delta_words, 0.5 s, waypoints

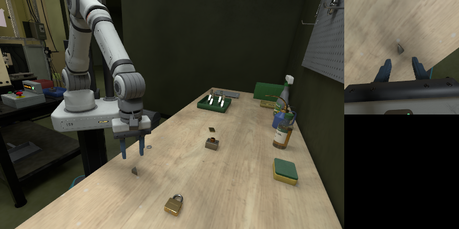R -114 335 473, 0 100 0, -92 0 -38, 46. Camera 409, 2 38 93, 100 -5 0

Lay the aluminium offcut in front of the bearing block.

R right 2 down 8 near 2 tipaway 0 close 3
